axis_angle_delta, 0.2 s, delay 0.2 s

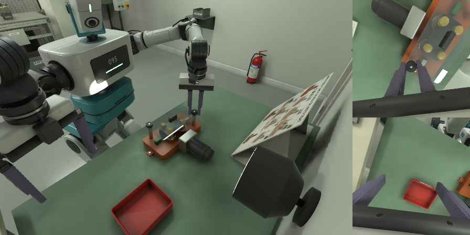R 357 -408 222, 0 0 -100, 0 100 0, 128. L 489 63 111, 0 0 -100, -94 -34 0, 26. Base. Camera 692 -508 575, -35 69 -64, 89 45 -1

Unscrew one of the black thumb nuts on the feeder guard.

right position: 0.0 0.0 0.0
left position: 0.0 0.0 0.0; rotation: 0.00 0.00 1.00 50.9; gripper: 2.0
base: 0.0 0.0 0.0
